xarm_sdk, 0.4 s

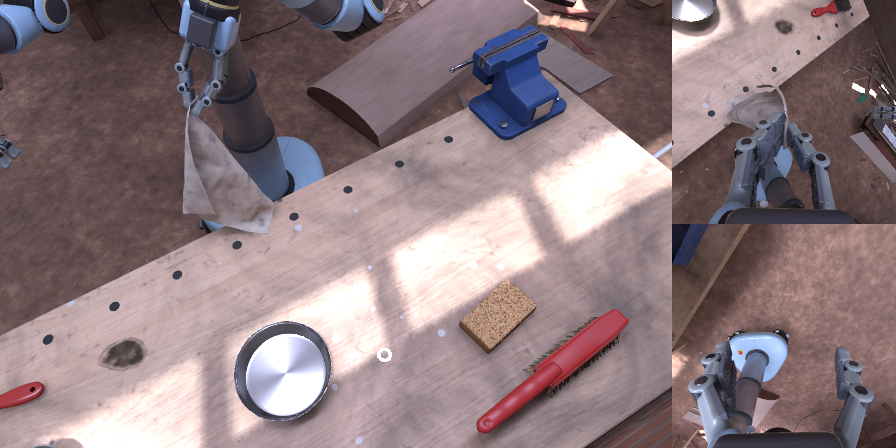R 515 -241 980, 0 0 -100, 0 -100 0, 104. L 449 256 1147, 45 -30 -84, 6 -93 37, 2. Camera 880 651 1626, -49 -22 -85, -28 96 -9
right.set_servo_cartesian([515.0, -241.1, 979.9, 180.0, 0.0, 0.0])
right.set_gripper_position(850)
left.set_servo_cartesian([448.6, 256.3, 1146.7, 156.3, -23.7, 14.0])
left.set_gripper_position(20)

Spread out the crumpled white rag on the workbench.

right.set_servo_cartesian([515.0, -240.9, 980.0, 180.0, 0.0, 0.0])
left.set_servo_cartesian([448.5, 228.6, 1184.8, 151.1, -27.6, 7.7])
left.set_gripper_position(0)
